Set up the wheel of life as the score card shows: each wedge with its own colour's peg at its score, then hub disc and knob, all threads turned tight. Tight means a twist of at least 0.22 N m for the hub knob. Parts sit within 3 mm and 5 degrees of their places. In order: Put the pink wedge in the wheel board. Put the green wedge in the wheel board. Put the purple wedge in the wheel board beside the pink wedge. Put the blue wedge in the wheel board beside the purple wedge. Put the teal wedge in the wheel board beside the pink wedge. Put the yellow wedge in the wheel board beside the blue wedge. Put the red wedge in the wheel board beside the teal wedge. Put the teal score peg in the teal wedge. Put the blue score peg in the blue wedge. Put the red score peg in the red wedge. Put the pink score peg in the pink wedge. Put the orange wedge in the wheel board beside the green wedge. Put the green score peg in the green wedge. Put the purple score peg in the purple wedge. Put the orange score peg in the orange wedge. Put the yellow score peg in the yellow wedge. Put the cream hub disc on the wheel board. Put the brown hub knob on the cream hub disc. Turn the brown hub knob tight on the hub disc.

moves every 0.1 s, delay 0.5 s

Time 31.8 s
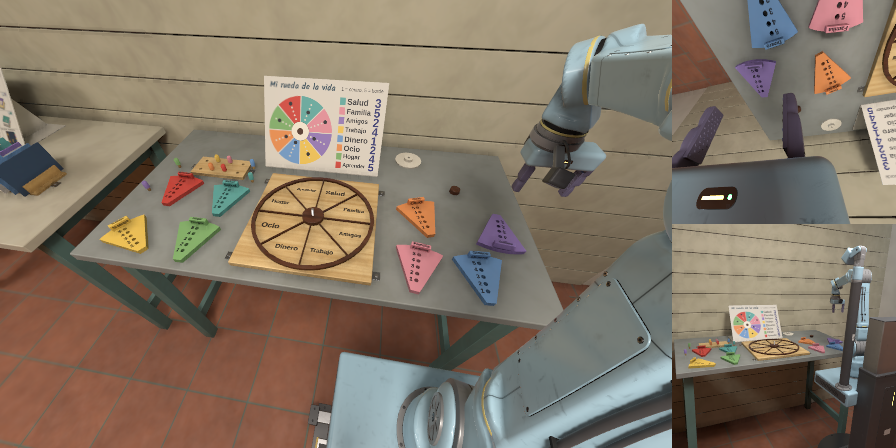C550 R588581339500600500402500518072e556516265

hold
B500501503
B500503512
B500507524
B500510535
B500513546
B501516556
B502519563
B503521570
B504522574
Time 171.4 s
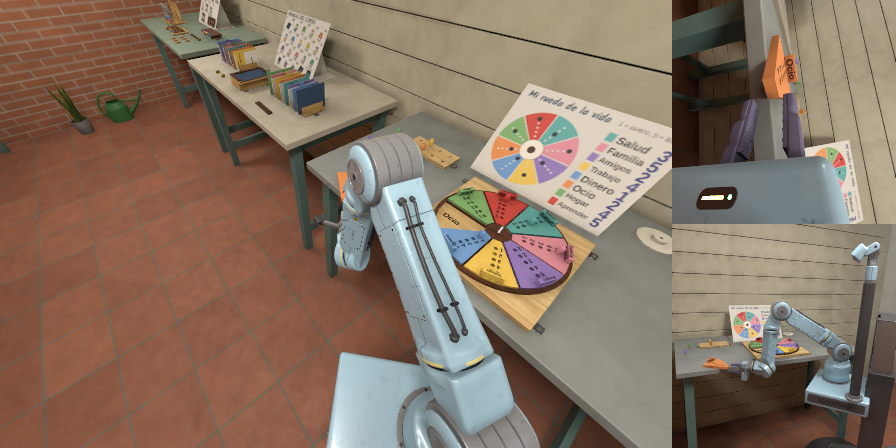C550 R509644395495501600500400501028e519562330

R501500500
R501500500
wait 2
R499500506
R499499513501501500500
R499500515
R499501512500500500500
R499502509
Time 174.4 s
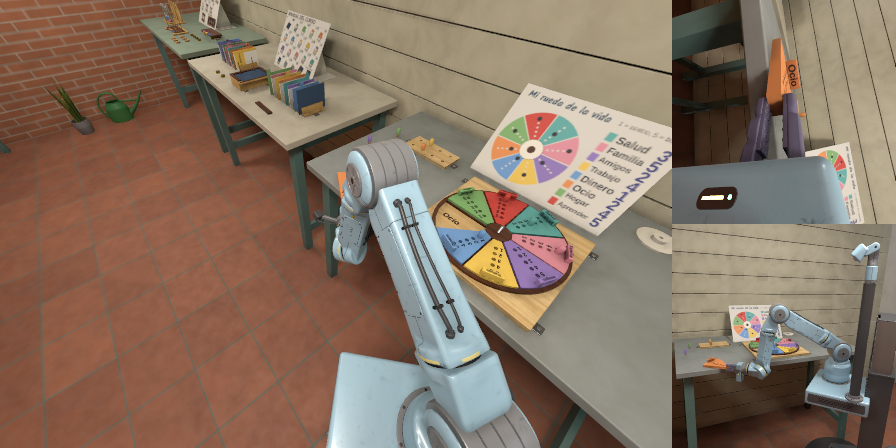C550 R509645403497500600500400500014e518566332

R500463506501503473500
R501465510500504466500
R503469513499504465500
R506474517499504465500
R509477520499503465500
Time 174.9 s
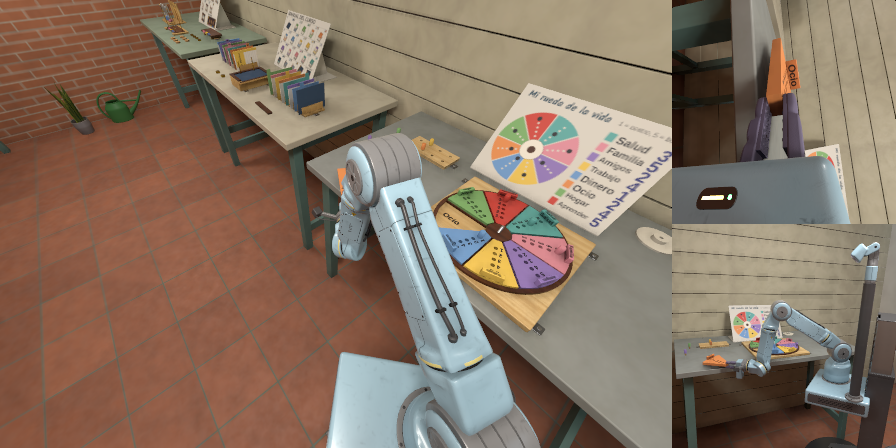C550 R508639403498500600490400500014e518562330

R510481522498503464500
R512485524498503464500
R513489526497503464500
R514491527496504464500
R515492527496504465500e486513504
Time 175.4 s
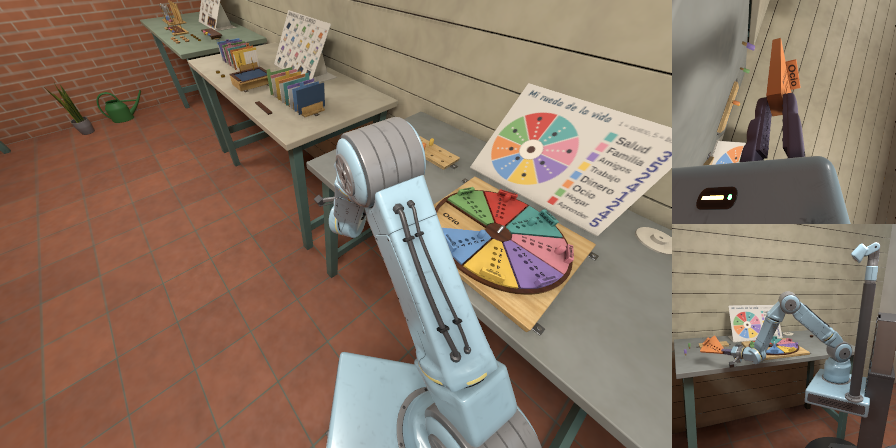C550 R510622410504501600434425504014e514551319

R516494527496503465500e486516506
R516496527495502465500
R517497528495503465500
R516497529495503465500
R516498529494502465500
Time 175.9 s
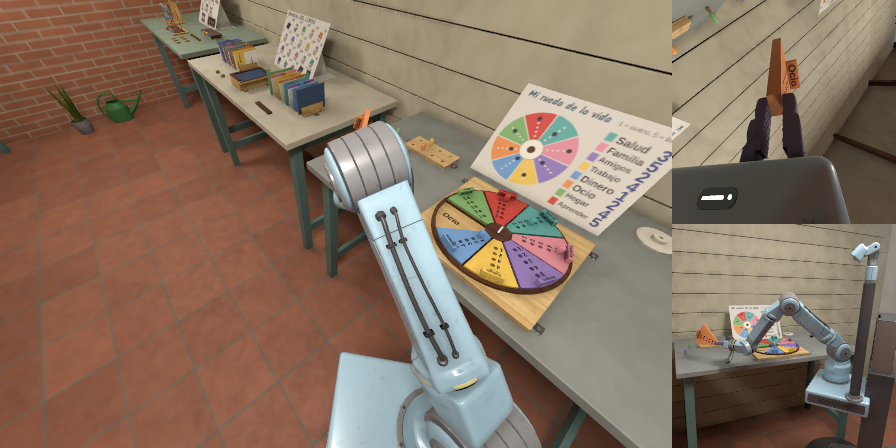C550 R518615424512503599402484512014e510552318

R517499529493502465500
R517502529493503465500
R515507530492503465500
R514512528492502465500
R512519524492502466500
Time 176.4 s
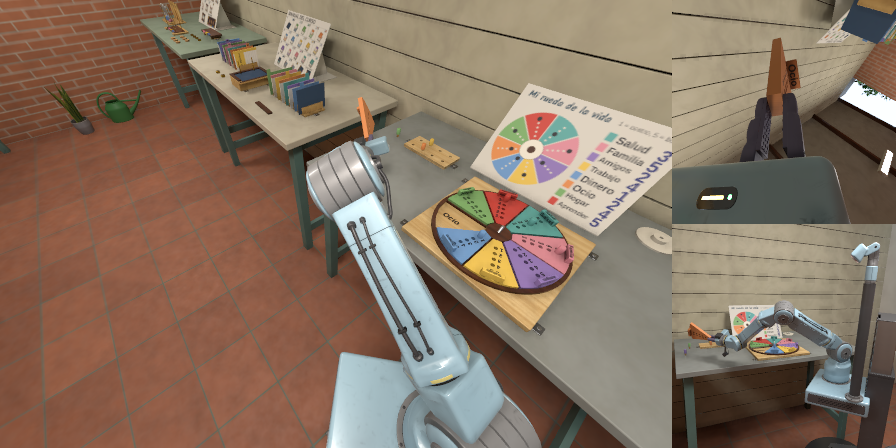C550 R527613440519504598414550514014e504563323

R509526518492502468500
R505529512493501473500
R502528506495501480500
R501520502497501488500
R500510500
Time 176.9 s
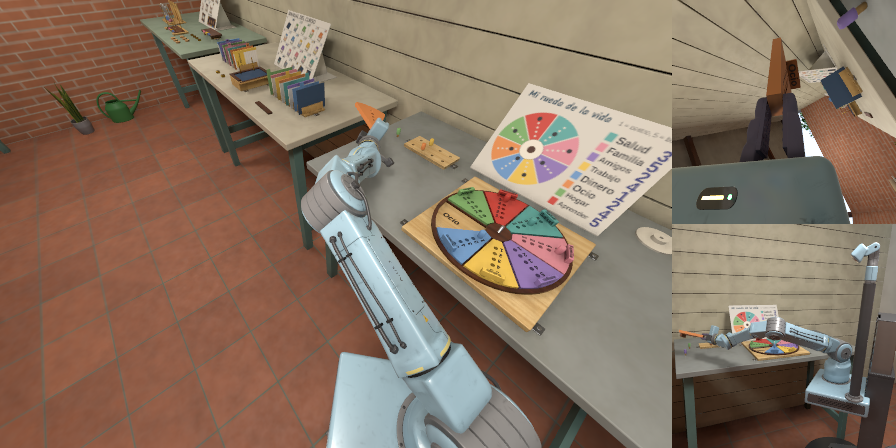C550 R535616455526506597463593504014e499583331

R501501499500500499500
hold
R500500500
R501502500
R502506501
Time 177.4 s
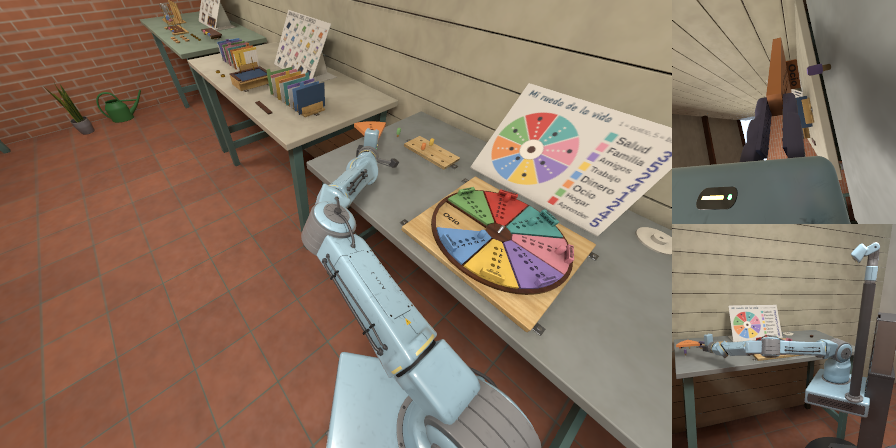C550 R537629460530506595501600494014e496606335

R502509501
R501510501501500500500
R500510500
R500511500
R500509499
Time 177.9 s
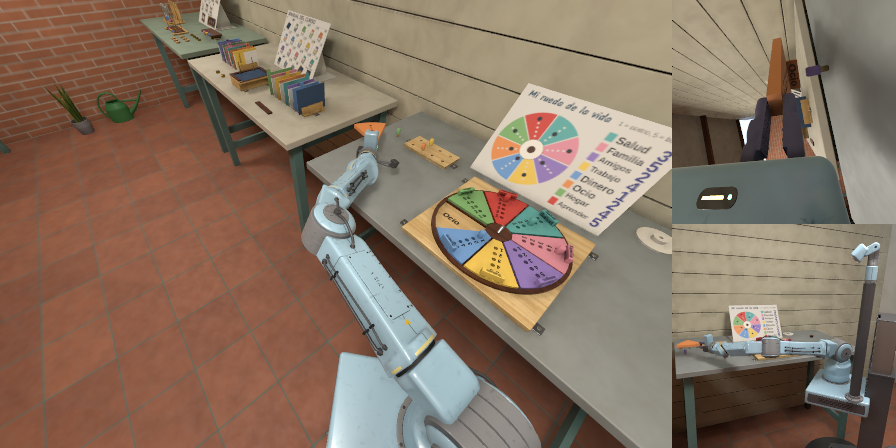C550 R537630459530506595501600494014e496607336

R500507498
R500505498
R500504499
R500503500
R500502500
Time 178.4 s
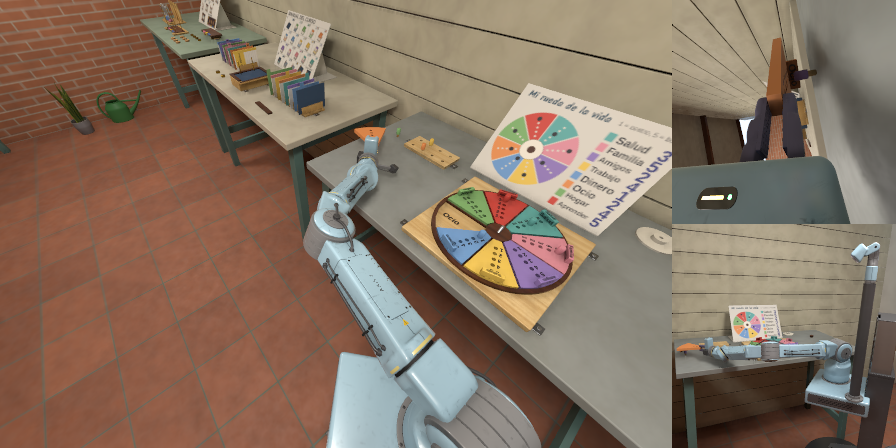C550 R538636460530505595501600494014e496612336

hold
hold
hold
R500502500
hold
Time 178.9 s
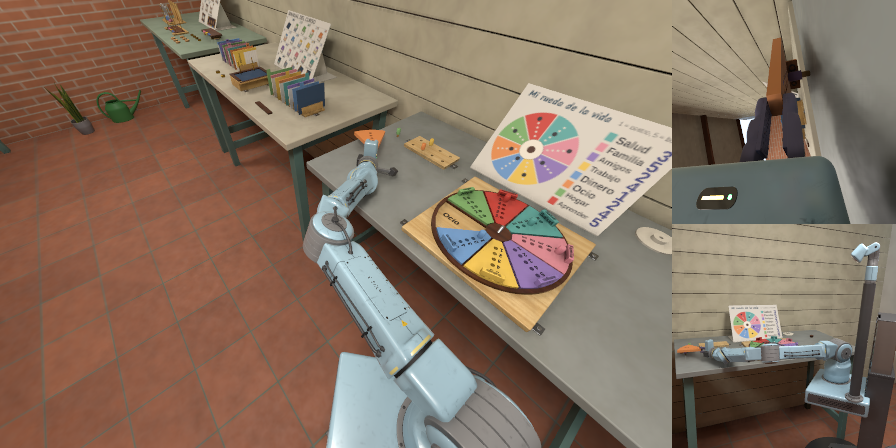C550 R538638459530505595501600495014e495614336

hold
R500503500
hold
R500504500
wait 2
R500501500
R500497500
R500492500
R500487500
R501486500
R501489500
R500492500
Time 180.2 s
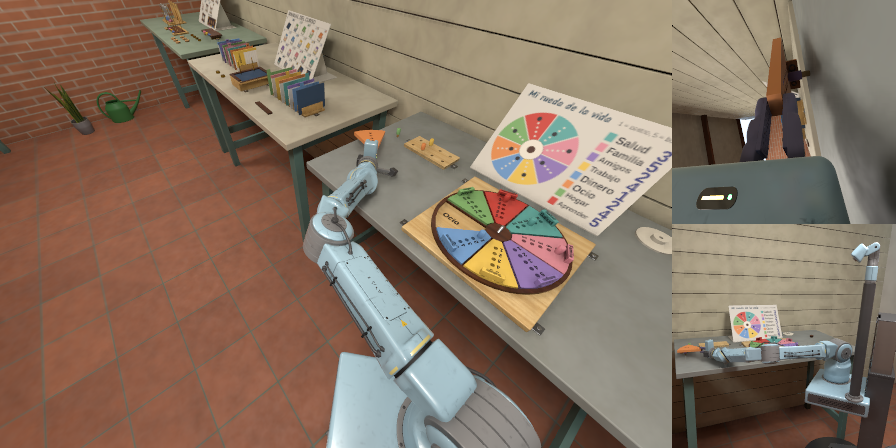C550 R538638459530505595501600495014e495615336

hold
hold
hold
hold
Re504490501
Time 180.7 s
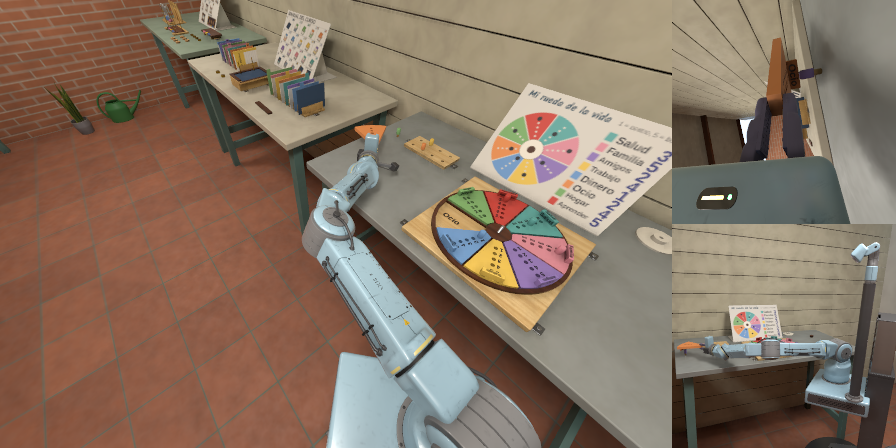C550 R538632459530505595501600494014e496609336

Re507484502
Re508483502
Re509484503
Re510483502
R500500500e513482504
Re514482503
Re515483503
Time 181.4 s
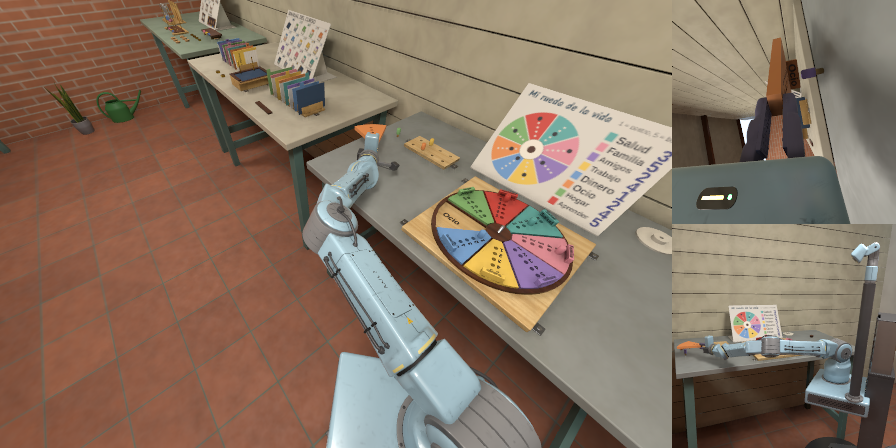C550 R538632459530505595501600494014e497605336

Re516484504
Re517484503
Re518486504
Re519487504
Re521488505
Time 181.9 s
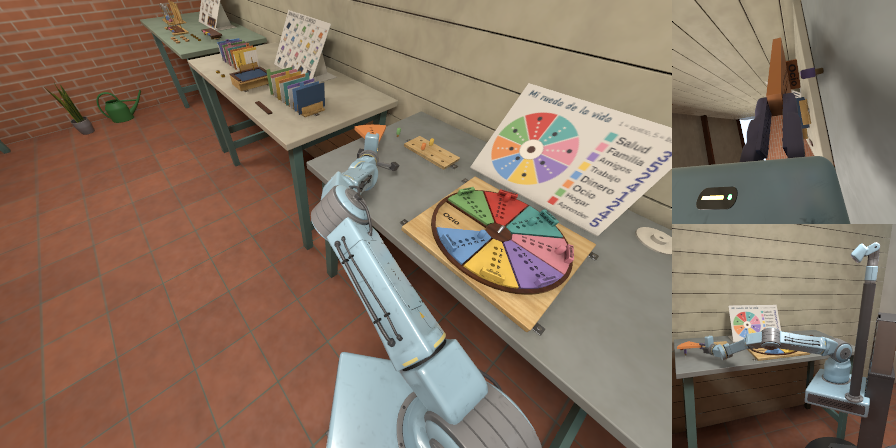C550 R538632459530505595501600494014e503596338

Re521490505
R499500500e520491504
R499500500e513495503
hold
hold
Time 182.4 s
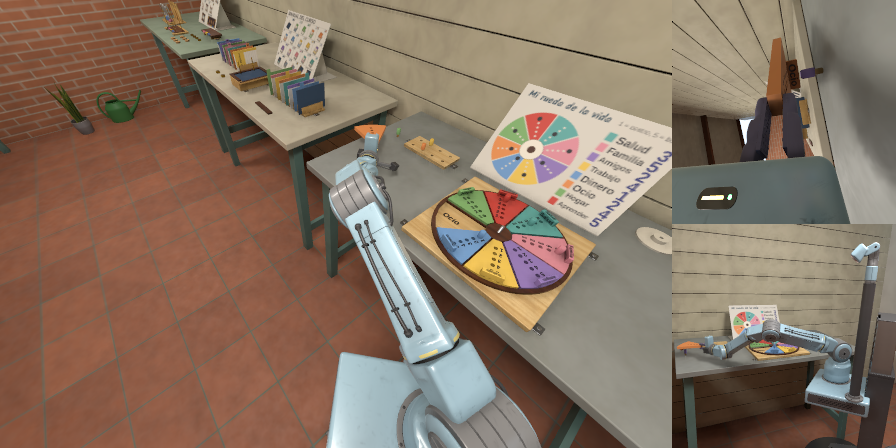C550 R538632459530505595501600494014e512588340

hold
hold
Re505499501
Re511497502
Re514496502
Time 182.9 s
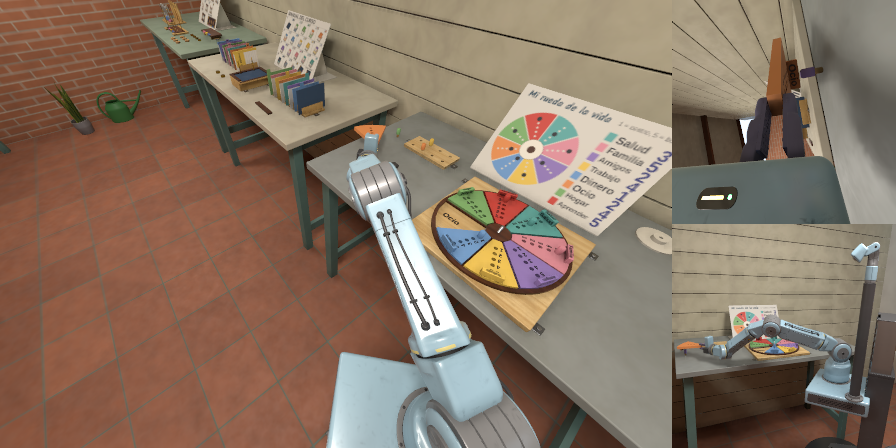C550 R538632459530505595501600494014e520585342

hold
hold
hold
hold
R500484500
R499468499501500502500
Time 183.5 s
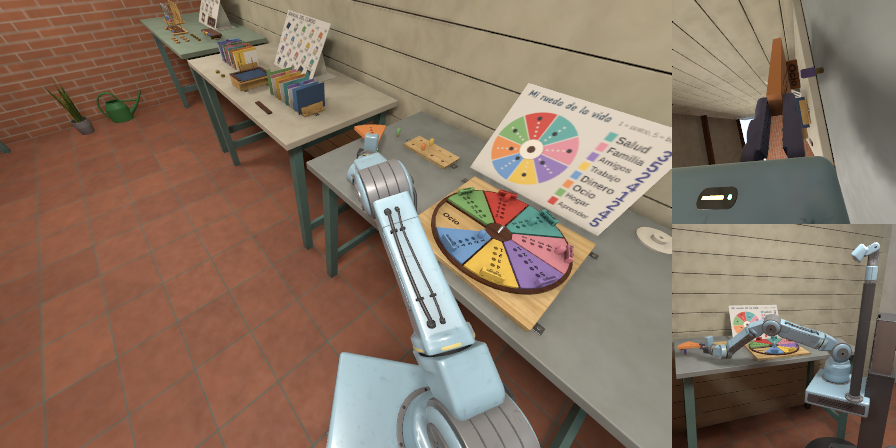C550 R538632459530505595501600494014e524583342

R495459492503499509500e506468488
R489464484505499517500e507463484
R481474472507499524500
R472488462508498529500
R470499458509498532500
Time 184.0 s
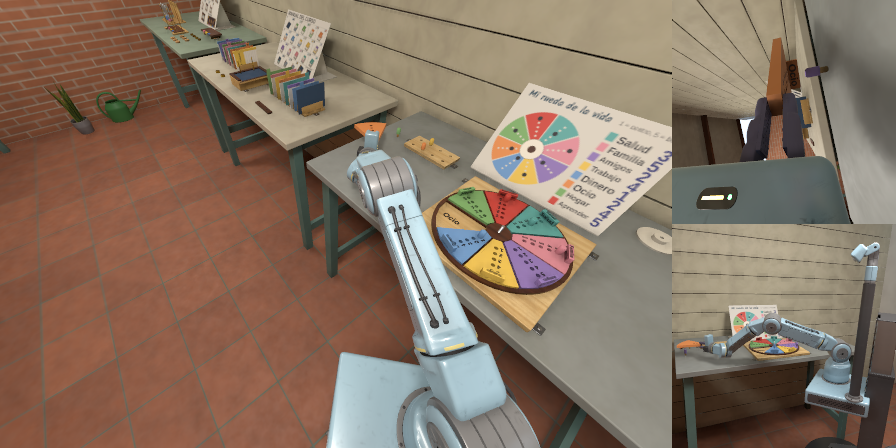C550 R538627459530505595500600495014e525582342

R472503460509498533500
R474506464508498534500
R476507468508498535500
R479506471508498535500e507492495
R481506473507497535500
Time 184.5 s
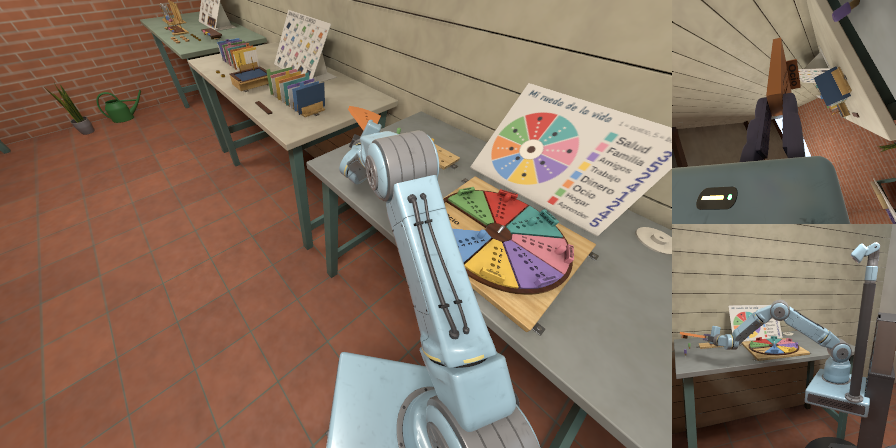C550 R528614445525505597461592506014e526563333

R484505475507497535500
R485506476506497535500
R488506479505497535500
R490505480505497535500
R491505481505497535500
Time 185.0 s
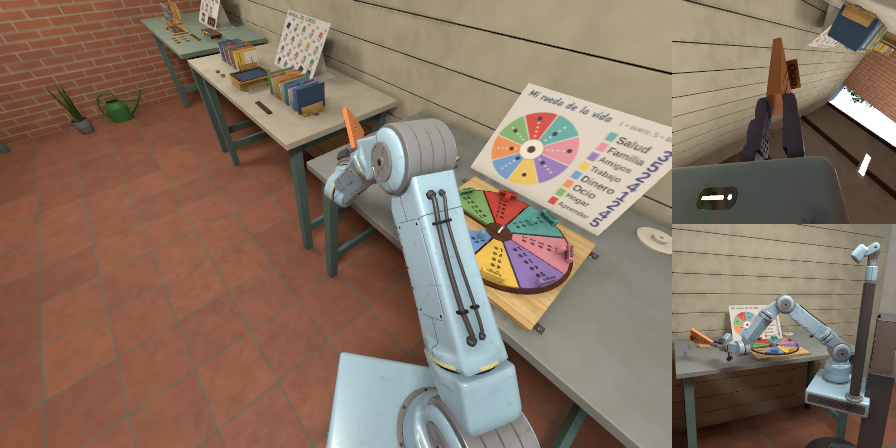C550 R515617427519503598414548515014e527554327

R493506483504497535500
R496507484503497535500e515503506
R498507485503497535500
R500509487503496535500
R502512489503496535500
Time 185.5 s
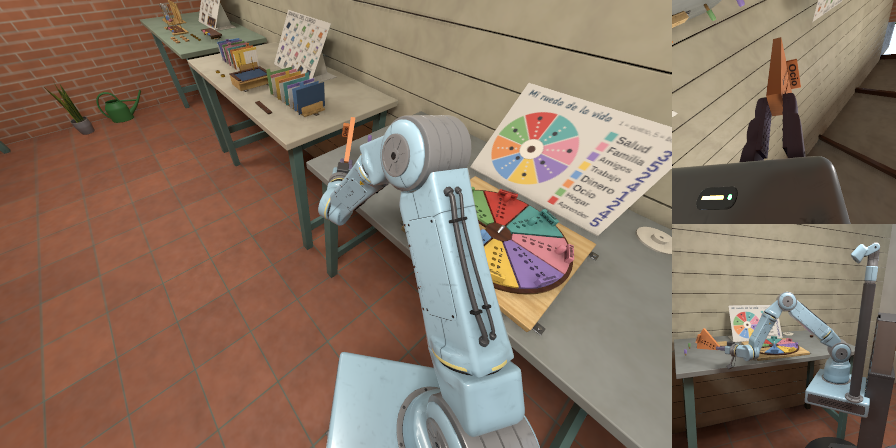C550 R507619415512502599402483512014e531552326

R504516491502497535500
R505519492501497535500
R505521494501496533500e524522517
R506524496500496530500e525526518
R505524498500497524500
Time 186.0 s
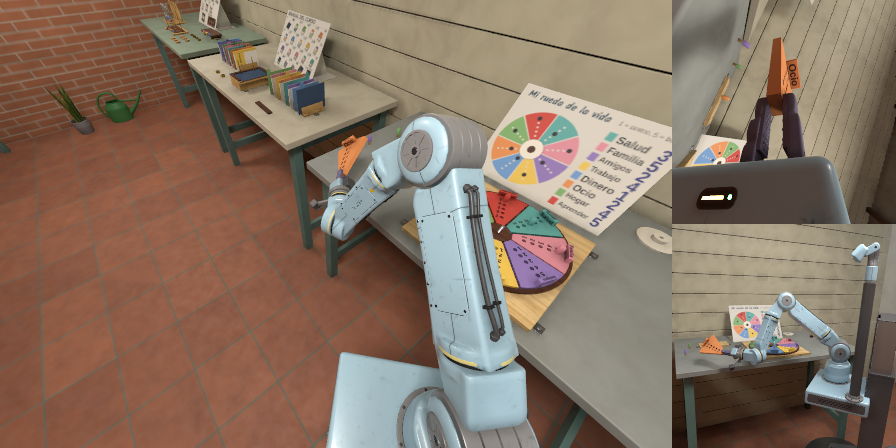C550 R506624406504501600433426504014e538554329

R502522498500498517500
R501519499500499509500
R501515500
R501511500
R500508500
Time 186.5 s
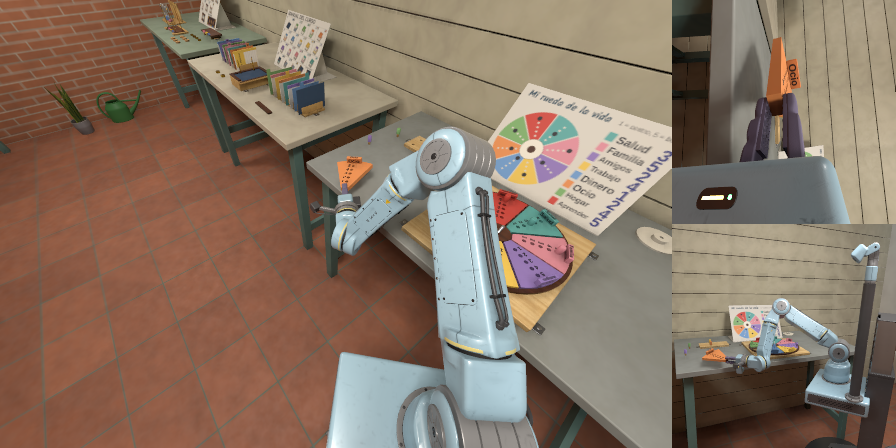C550 R508635403498500600488401500014e549564337

R500506500
R500504500
R500502500
hold
R500501500
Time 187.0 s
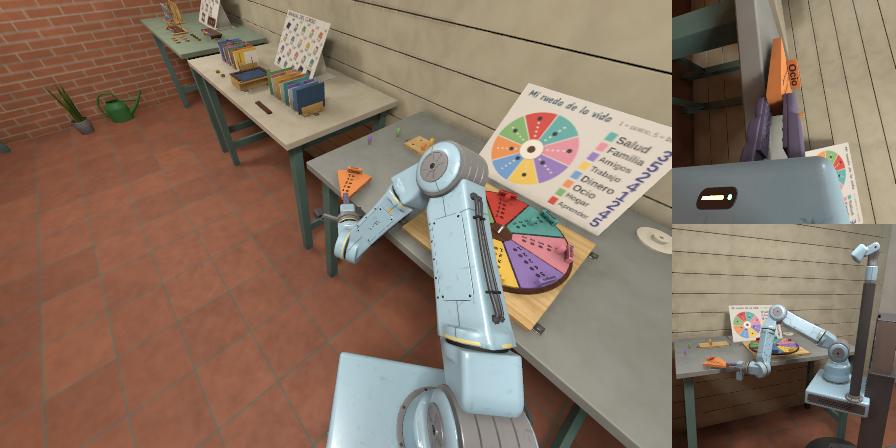C550 R509644402497500600500400500014e553574342

hold
hold
R500500499
R499499497
R498499494
R497499492
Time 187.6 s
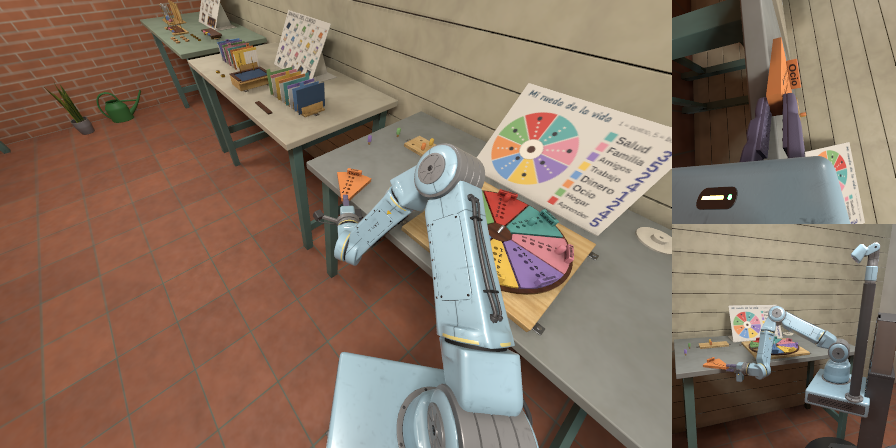C550 R509645403497500600500400500014e553576343

R498500493
R498500494
hold
hold
hold
R500500500500500500512
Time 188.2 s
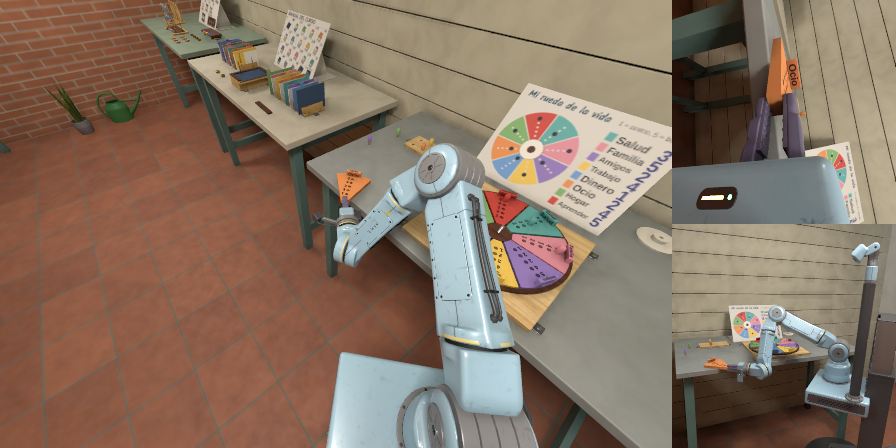C550 R508645400497500600500400500014e552576343

hold
hold
hold
R500499501
R501497502
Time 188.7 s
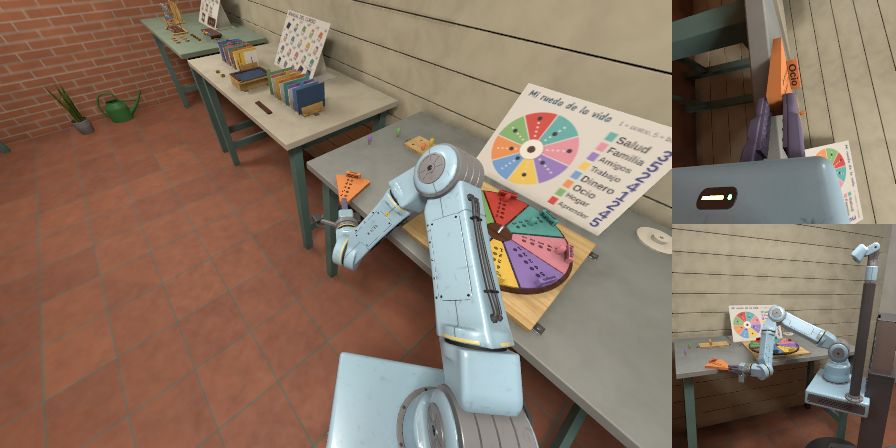C550 R508645399497500600500400500014e552576343

R501497503
R502499505
R502501506
hold
R500501501
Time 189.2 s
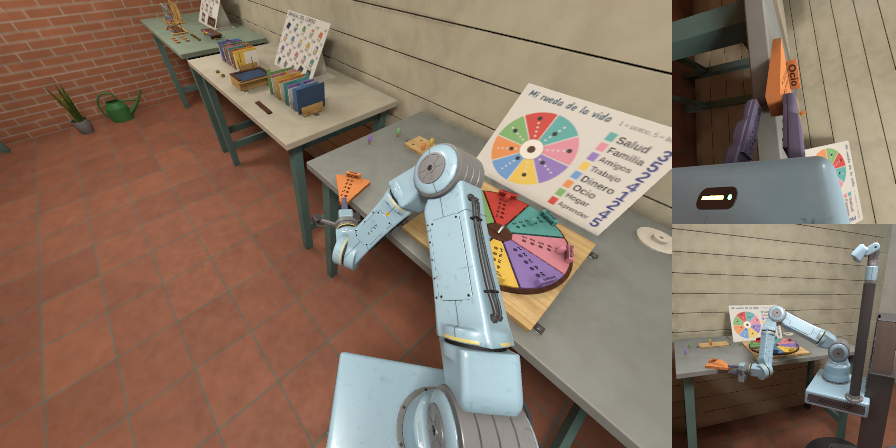C550 R508645399497500600500400500026e552576343

hold
hold
hold
R500500500500500500474
hold
hold
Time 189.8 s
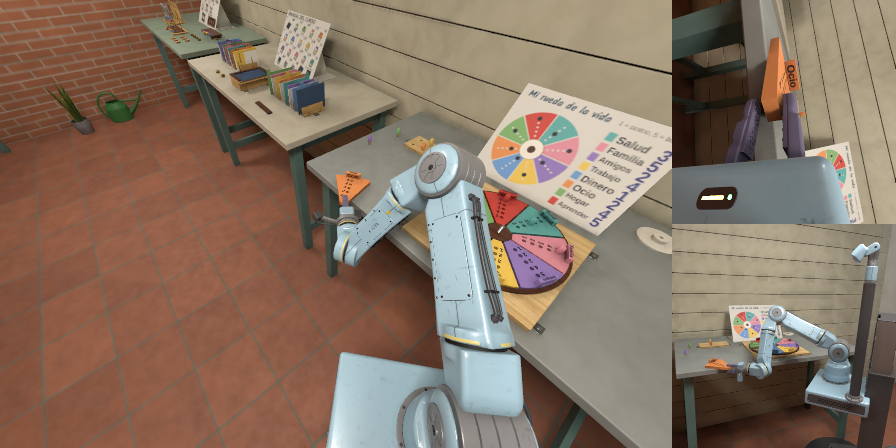C550 R509645401497500600500400500026e553575343

hold
hold
hold
R500492500500501497500
R499477501500501491500
R499465503501501482500
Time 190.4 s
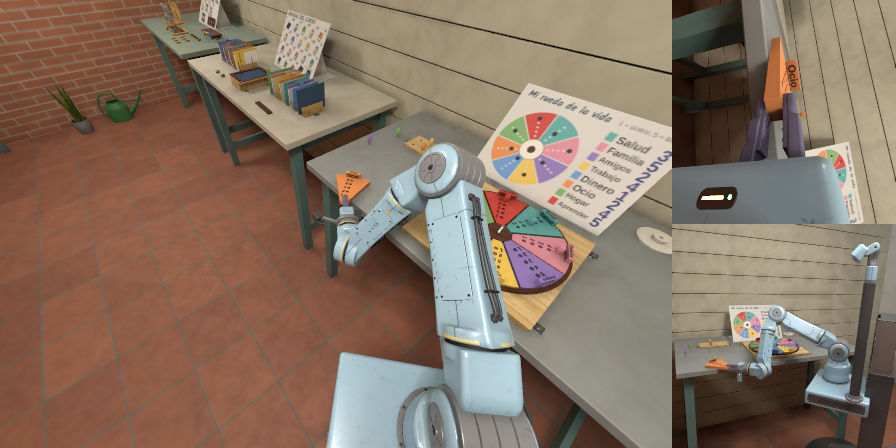C550 R509645401497500600500400500014e553575343

R500461506501503473500
R503463511500504467500
R504468515499504465500
R507473519499503464500
R508477522499503465500
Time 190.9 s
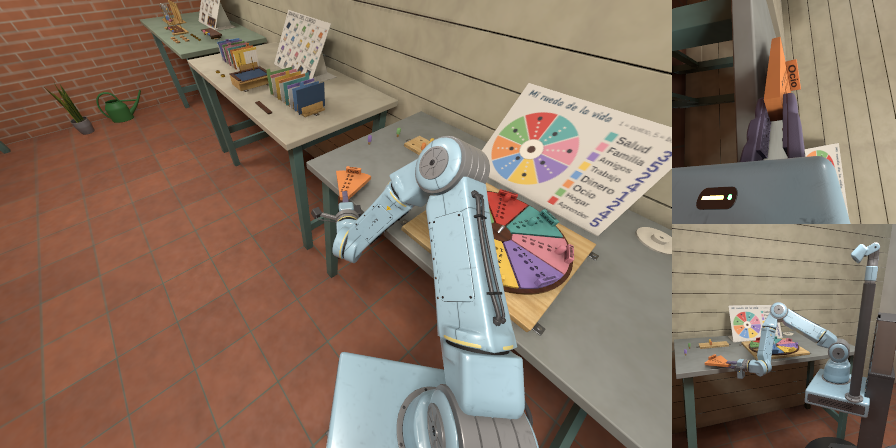C550 R508638401498501600490400500014e551571340

R510481525498504465500
R512485527498504464500
R513489527497503464500
R515492528496503464500
R515493529496503465500e494505504
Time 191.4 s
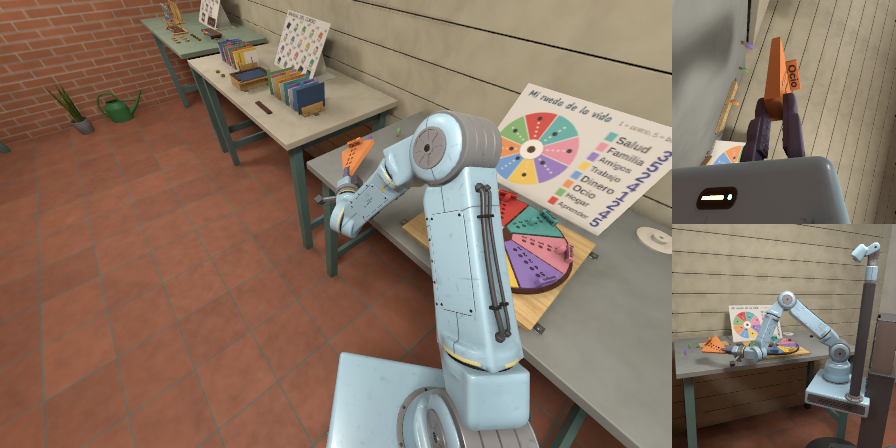C550 R511621409504502600433426504014e542553328

R515495529496503465500
R517496530495503465500
R515496529494502465500
R516498529494502464500
R516499530494503464500
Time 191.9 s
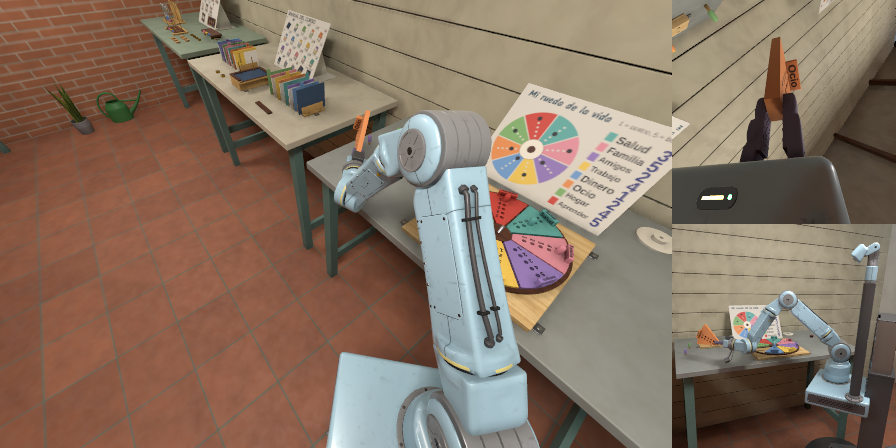C550 R518614424512503599402484512014e537550326

R516501531493503465500
R516502531493502465500
R516507530492502466500
R514513530492502466500
R512521527492502466500e490538517
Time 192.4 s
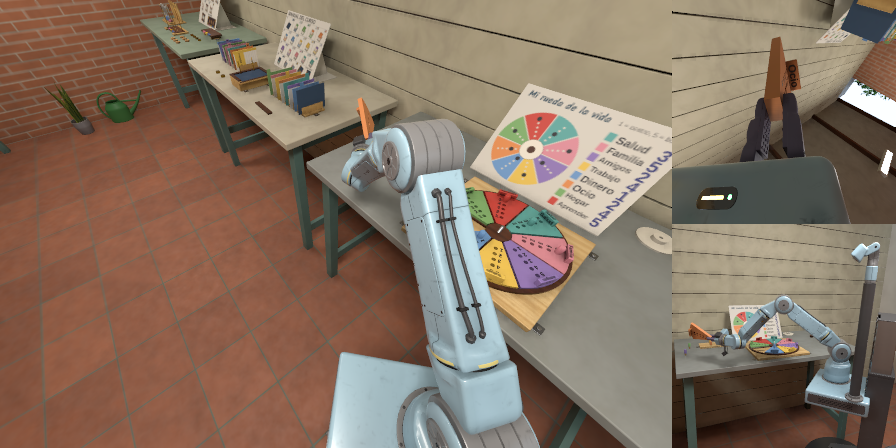C550 R527612441519504598414549514014e532556329

R509528520492502468500e491539516
R506530513493502473500
R503529506494501480500
R501522502496501488500
R501510500499500495500
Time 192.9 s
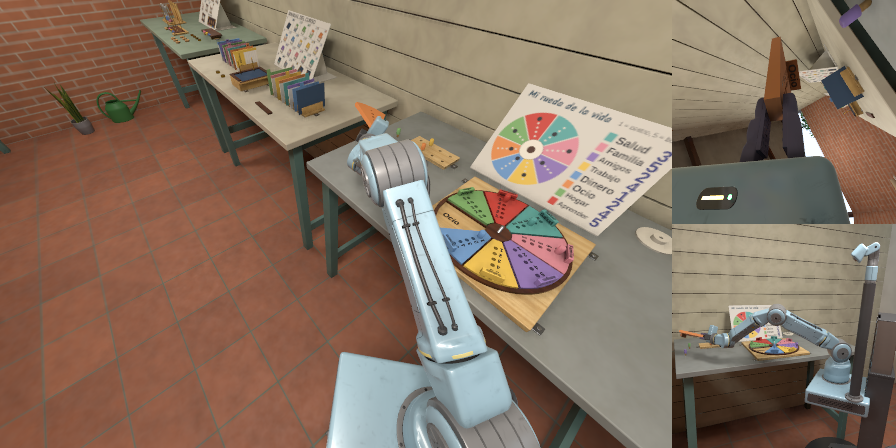C550 R535616457526506597463593504014e525570336

hold
hold
hold
R501508500
R502515500500501500500
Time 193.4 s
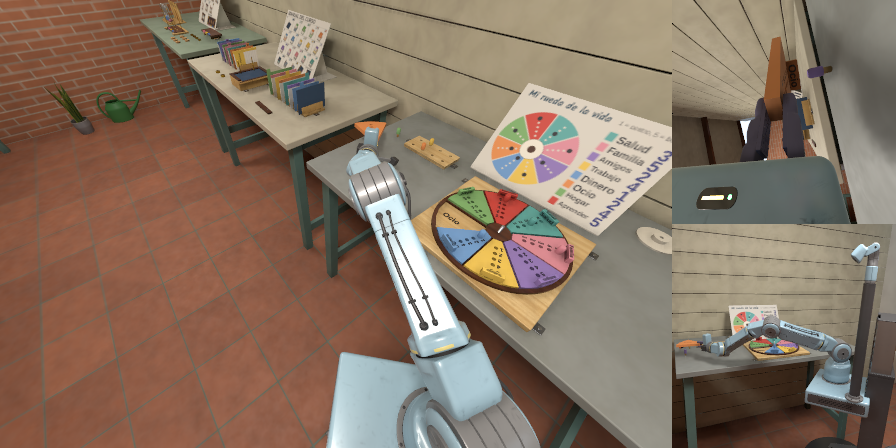C550 R537629462530506595500600493014e520586342

R501516501
R500510500
R500508498
R500507498
R500505499
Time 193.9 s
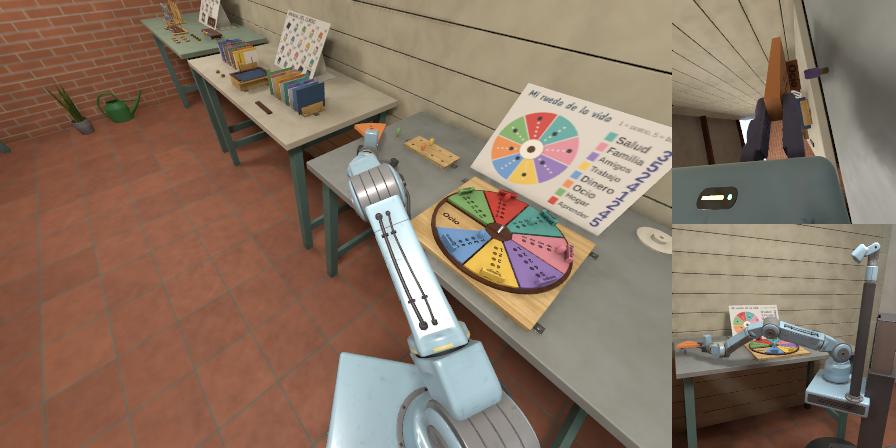C550 R538632462530506595500600494014e520587343

R500503499
R500502500
hold
hold
hold
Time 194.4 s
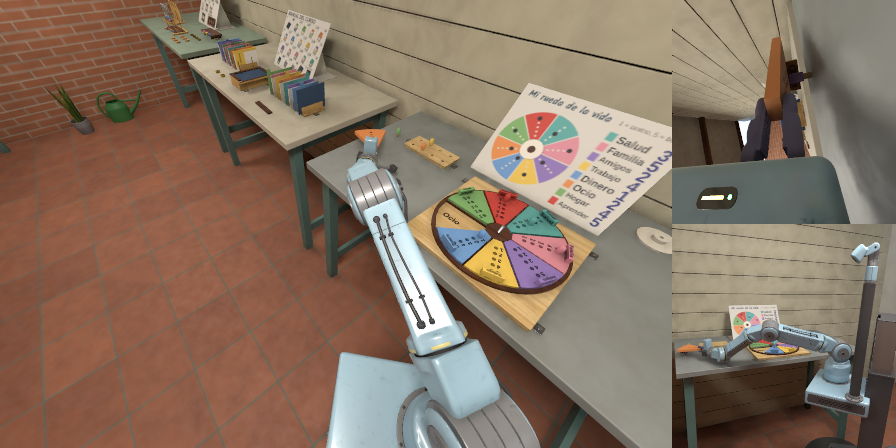C550 R538637462530506595500600493014e520591343

R500500494498500500500
R501499489497500500500
R501499484497500500500
R501500482
R500501481
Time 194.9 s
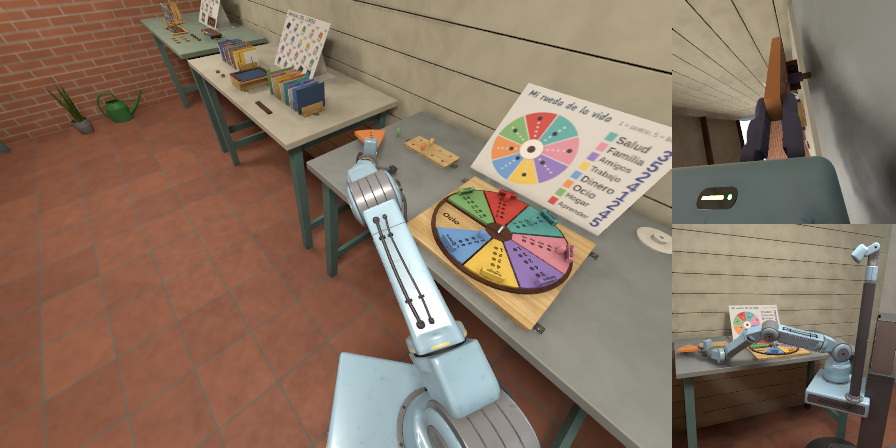C550 R538638462530505595500600494014e520591344

R501501480
R502501480
R501500480
R501500480
R501500480
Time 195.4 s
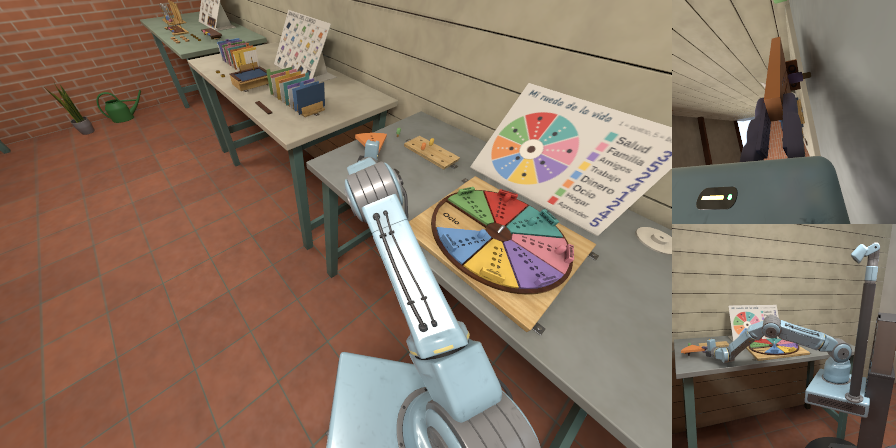C550 R538637454530507595500600492014e518585341

R501501481
R501501483e501488495
R501501486
R501500489
R500500494
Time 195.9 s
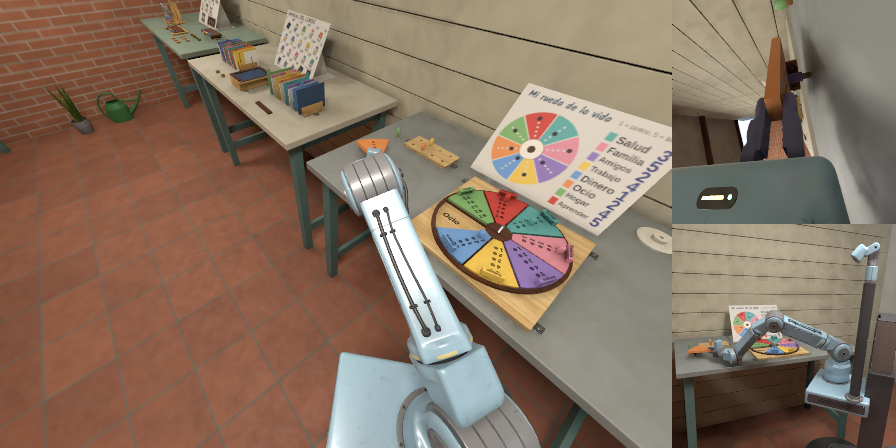C550 R539637443530507595500600492014e516577337

hold
hold
hold
R500498500
R500495501499500499500
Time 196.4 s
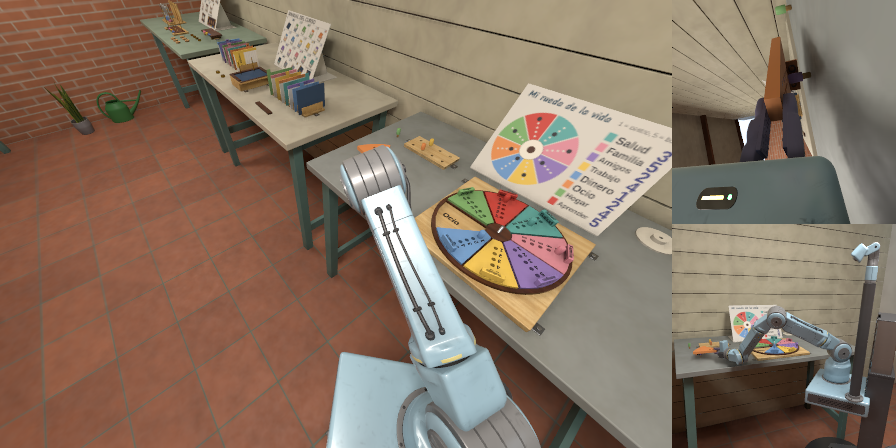C550 R539637436530507595500600492014e516572334

R500492502
R500489502
R500487501
R501485502
R505482508
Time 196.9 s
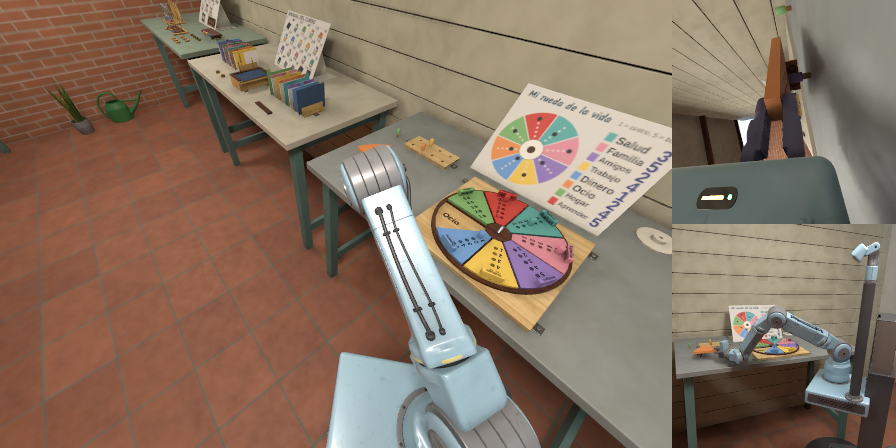C550 R539637435530508595501600491014e516571334

R511480516501501500500
R518485527501502500500
R524492536501503500500
R528496540501503500500
R528499540501503500500
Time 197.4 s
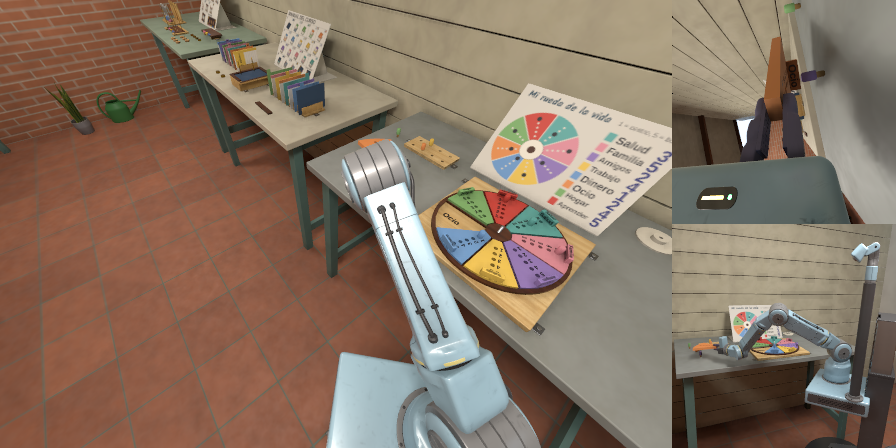C550 R539630437530508595501600491014e516567332

R527500540501503500500
R527501540501503500500e523540520
R525502535
R522503531501502500500
R516507524
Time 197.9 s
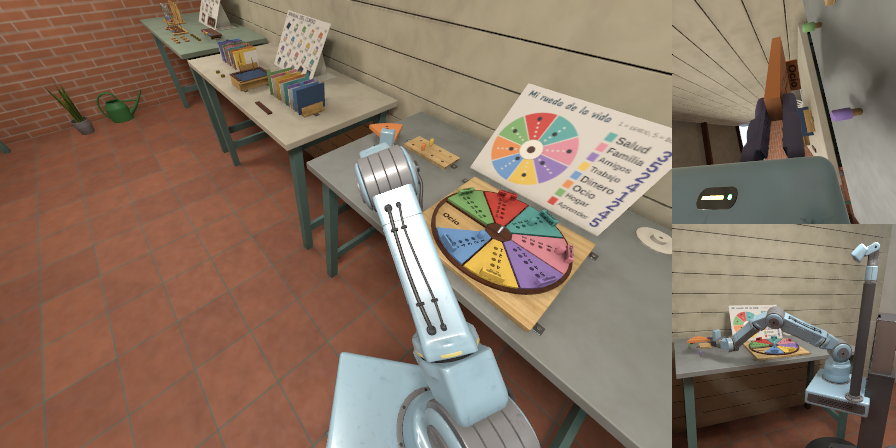C550 R551625454535508593501600492014e522573338

R511513517
R507512510
R502507504501500500500
hold
hold
